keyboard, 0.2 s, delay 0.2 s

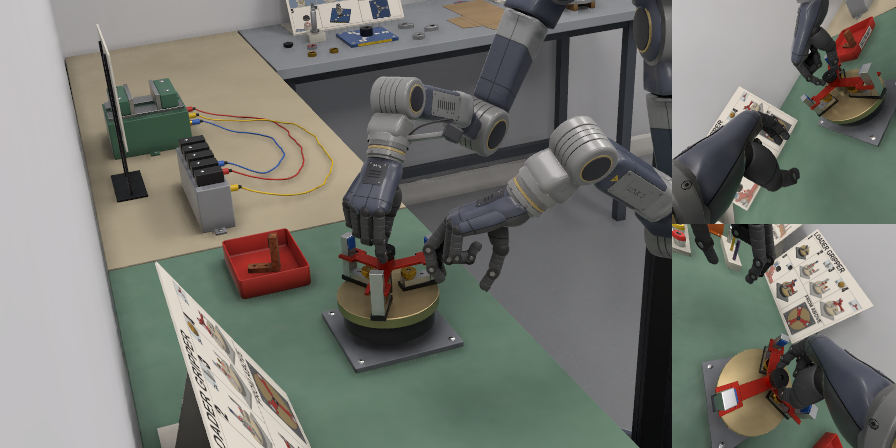R 21 669 1267, 0 100 0, -46 0 -89, 10, tips 4 29 124, 22 65 126, 7 44 71, -10 41 63, -21 40 57. L 125 632 1100, -23 97 -11, 95 20 -22, 46, tips 15 -16 125, 24 -77 125, 6 -77 125, -10 -40 66, -21 -39 59. Base. Camera 1673, -3 44 90, 100 8 0

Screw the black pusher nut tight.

R> z4 thumb -3 -11 1 index 1 11 2
